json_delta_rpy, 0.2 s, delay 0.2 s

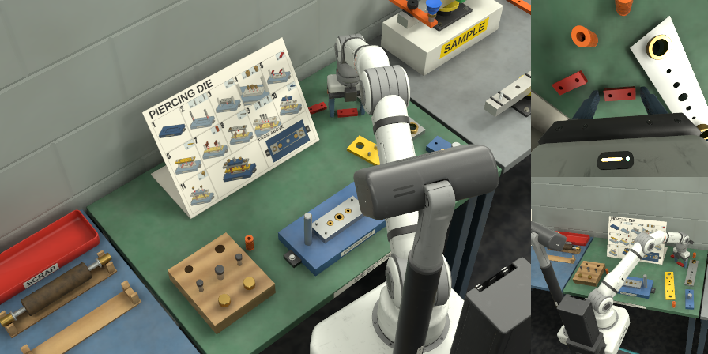R 680 -301 14, 0 0 -100, -48 -88 0, 75. Base. Camera -519 674 1556, 56 -33 -76, -55 -83 -5

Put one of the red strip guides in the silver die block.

{"arm": {"grip": 0.43}}
